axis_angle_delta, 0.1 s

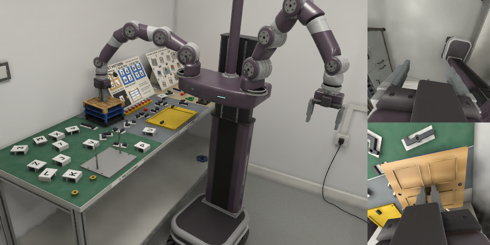R 246 -655 134, 0 0 -100, 2 -100 0, 14. L 173 527 324, 0 0 -100, 0 -100 0, 94. Base. Camera 1376 717 817, -74 -52 -43, -59 81 4

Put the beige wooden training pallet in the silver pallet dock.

right position: 0.0 0.0 0.4; rotation: -0.91 -0.42 0.02 0.1; gripper: 0.0
left position: 0.0 0.0 0.0
base: 0.0 0.0 0.0
